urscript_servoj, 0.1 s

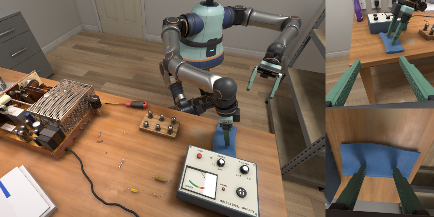R joints 83 31 -56 43 75 -91 -37, 638 -305 35, 22 22 -95, -71 70 0, 55. L joints 94 26 -96 95 -118 22 38, 560 -90 111, 51 -77 -39, -82 -57 7, 80. Torso joints 126. Camera 838 -695 574, -60 32 -74, 46 89 1
servoj([1.4543, 0.5415, -0.9856, 0.7496, 1.3014, -1.5874, -0.6527]) # right
rq_move(80) # right
servoj([1.6462, 0.4537, -1.6766, 1.6596, -2.0510, 0.3817, 0.6710]) # left
rq_move(0) # left
set_torso([0.126])

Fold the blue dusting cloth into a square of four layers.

servoj([1.4425, 0.5449, -0.9834, 0.7563, 1.2998, -1.5791, -0.6528]) # right
servoj([1.6478, 0.4529, -1.6776, 1.6588, -2.0478, 0.3825, 0.6695]) # left
